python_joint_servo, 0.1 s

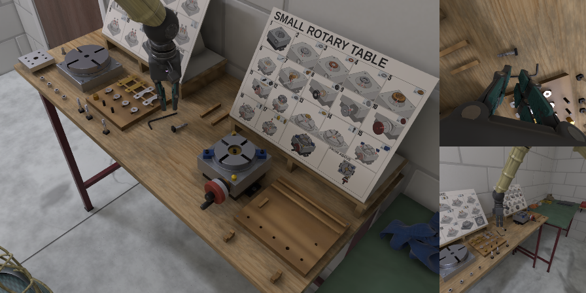R joints 135 1 -4 101 3 -34 -53, 759 -263 935, -1 0 -100, -73 68 1, 18. Torso joints 655. Base. Camera 181 -946 1650, 53 45 -71, 65 -76 0
arm.servo_j([2.356, 0.021, -0.063, 1.764, 0.055, -0.598, -0.923])
arm.gripper.move(0.018)
torso.move(0.655)
base.move(0.000, 0.000, 0.000)

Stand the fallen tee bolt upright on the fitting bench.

arm.servo_j([2.353, 0.054, -0.040, 1.757, -0.015, -0.601, -1.028])
